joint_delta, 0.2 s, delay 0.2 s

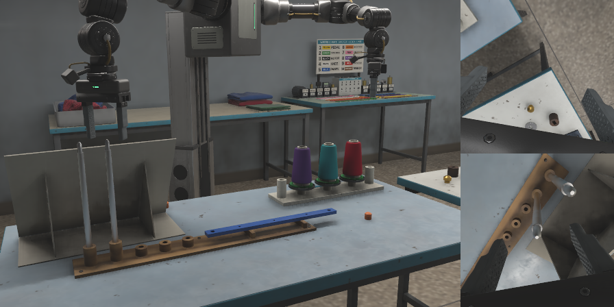R joints 71 120 -104 85 -60 12 -34, 45 -771 316, 0 0 -100, -100 -2 0, 73. L joints 90 31 -102 84 -78 2 144, 573 263 323, 0 0 -100, 0 100 0, 110. Torso joints 935. Camera 649 -1589 485, -34 91 -22, 94 35 -2

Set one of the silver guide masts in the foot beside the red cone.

R531474424476550497504486 L500500500499500500500500
